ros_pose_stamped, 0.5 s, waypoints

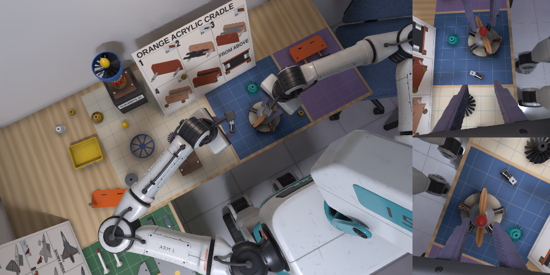R 391 -79 134, 0 0 -100, 96 28 0, 45. L 391 107 186, 6 -42 -91, -99 -14 0, 50. Base. Camera 228 259 1124, 17 -9 -98, -45 -89 0
right_pose: {position: {x: 0.3910, y: -0.0785, z: 0.1340}, orientation: {x: -0.600, y: -0.800, z: 0.001, w: 0.000}}
right_gripper: {position: 0.0451}
left_pose: {position: {x: 0.3910, y: 0.1066, z: 0.1859}, orientation: {x: 0.737, y: -0.640, z: 0.163, w: 0.142}}
left_gripper: {position: 0.0498}
base: {forward: 0.0000, left: 0.0000, turn_left: 0.000}

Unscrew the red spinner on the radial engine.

right_pose: {position: {x: 0.3902, y: -0.0779, z: 0.0982}, orientation: {x: -0.601, y: -0.800, z: 0.001, w: 0.000}}
left_pose: {position: {x: 0.3911, y: 0.1068, z: 0.1860}, orientation: {x: 0.737, y: -0.640, z: 0.163, w: 0.142}}
base: {forward: -0.0002, left: 0.0000, turn_left: 0.000}
